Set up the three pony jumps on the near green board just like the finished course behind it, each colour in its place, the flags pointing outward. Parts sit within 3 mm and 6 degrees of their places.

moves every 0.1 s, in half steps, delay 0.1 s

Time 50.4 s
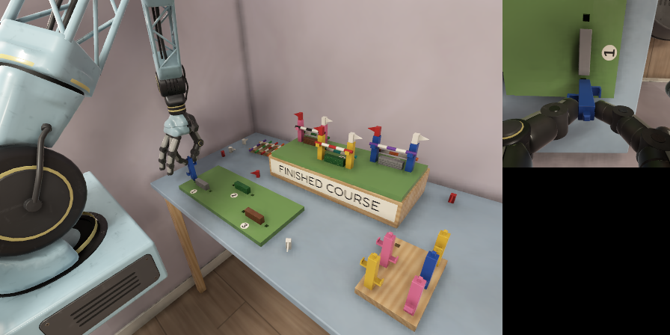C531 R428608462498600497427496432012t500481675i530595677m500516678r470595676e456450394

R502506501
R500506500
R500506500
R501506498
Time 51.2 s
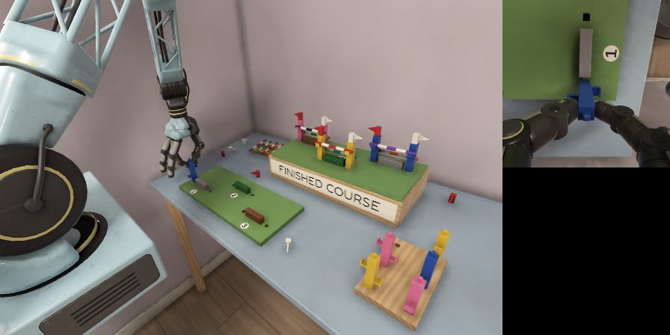C531 R429610462498600496426496433012t500481675i530595677m500516678r470595676e456452395

R500508500
R500506500
hold
hold
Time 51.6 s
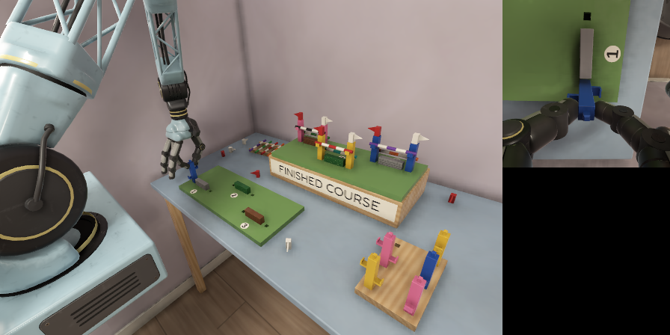C531 R429612462498600497426496433013t500481675i530595677m500517678r470595676e456453396

Rm500481492
hold
R500502500t500506498m500490496
Rt500501500m500499500
Rt500499500m500501500
Rt500499500
R499500497t500498500m500500499
R498498499t500498500m500500499
R500488500t500494500i500502499m500505500r500502499
R500474500t500492500i500516491m500508500r500515492
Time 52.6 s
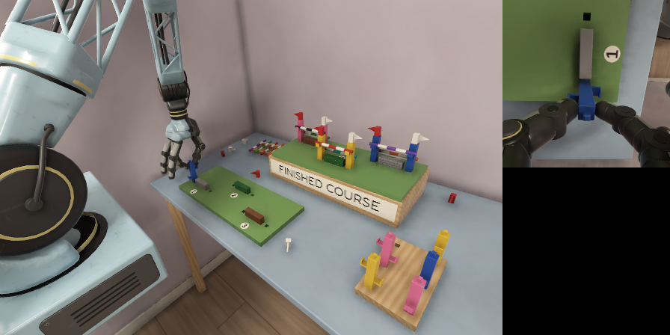C531 R429611462498600497426496433017t500479676i530595677m500519678r470595676e456452396

R509462489t500494500i500519489m500507500r500517491
R527454473500502500500i500519488m500503500r500517490
R551460448499508502500i500516489r500516489
R573476423497514501500i500512491r500513490
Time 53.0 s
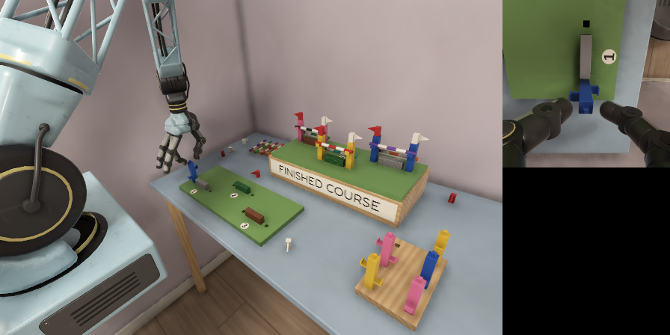C531 R433603458498600497425496433030t500472676i530613666m500526678r470612667e458445386

R587490407498522499500i500508493r500510492
R591496402500530500500
R593496401500536500500i500503497
R593498401499542502500r500501499
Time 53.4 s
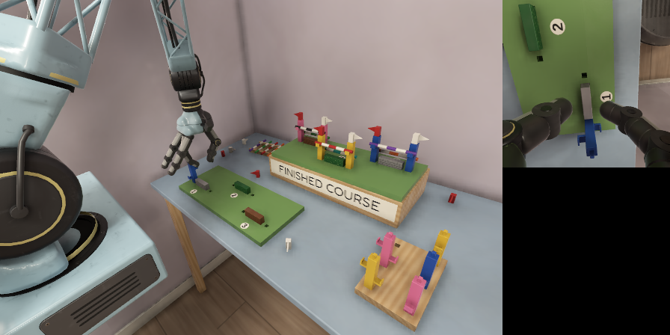C531 R451601439497600497414496449030t500472676i530620661m500525678r470624658e462438370

R593496403499542502500i500505496
R593496401498542499500i500505496
R593496401498542499500e504478441
R591496402498542499500
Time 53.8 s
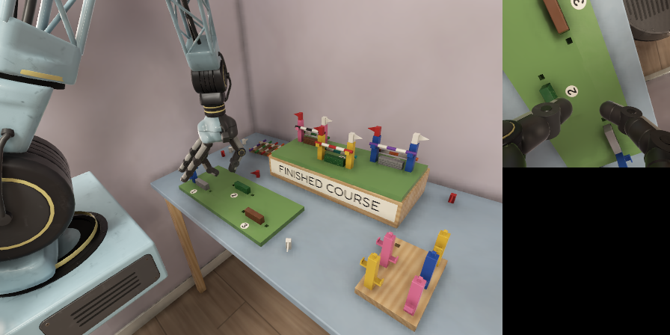C531 R472600417496600499403496478030t500472676i530624658m500525678r470624657e465433355

R591496402498542499500
R593496401500544500500
R593496403500544500500
R592496405498542499500
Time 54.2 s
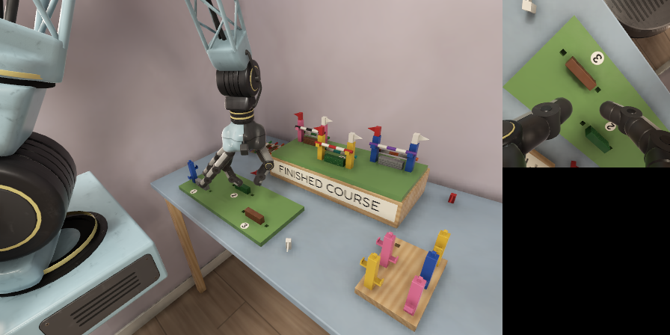C531 R492599396495600501401495511030t500472676i530623658m500525678r470624657e469430342

R592496405498542499500
R592496405499542497500
R593496403499542497500
R592496405498542499500
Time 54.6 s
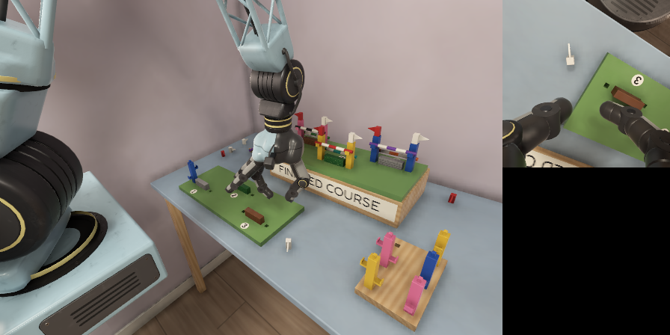C531 R512598376496600502409495542030t500472676i530623658m500525678r470624657e472430331

R592496405498542499500
R593496403498538499500
R590496404499532497500
R588498408499524497500
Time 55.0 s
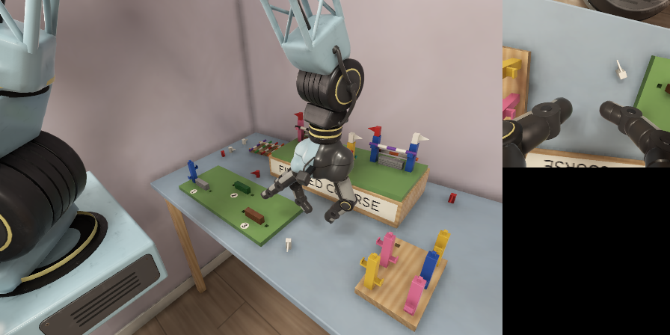C531 R532597355496600503426495567030t500472676i530623658m500525678r470624657e478433321

R577500418500516500500
R562504433500510500500e525516478
R542506453e517512490
R523508477e513508495
